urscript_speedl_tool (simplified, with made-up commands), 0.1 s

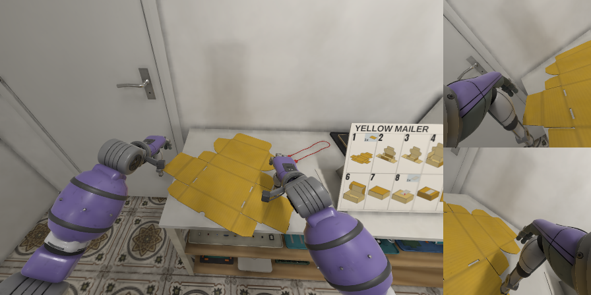R 181 459 370, 3 93 38, 7 -38 92, 94, tips 15 -14 122, 21 94 125, 4 94 125, -13 94 122. L -204 431 428, 2 96 28, -7 28 -96, 93, tips 15 14 122, 21 -94 125, 4 -93 126, -13 -96 121. Base. Camera 1314, 0 66 75, 100 0 0

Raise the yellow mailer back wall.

right: speedl(in_tool([-0.023, 0.007, 0.019, -0.09, 0.02, 0.01]), a=5)
right: rq_move(63)
right: set_thumb([-0.001, 0.032, -0.001])
right: set_index([0.000, -0.042, -0.001])
right: set_middle([0.000, -0.035, 0.001])
right: set_ring([0.000, -0.036, 0.001])
left: speedl(in_tool([0.089, -0.184, 0.124, 0.34, 0.00, -0.04]), a=5)
left: rq_move(64)
left: set_thumb([-0.001, -0.028, 0.004])
left: set_index([0.000, 0.040, 0.000])
left: set_middle([0.000, 0.038, 0.000])
left: set_ring([0.000, 0.038, -0.001])
set_base([0.000, 0.000, 0.00])
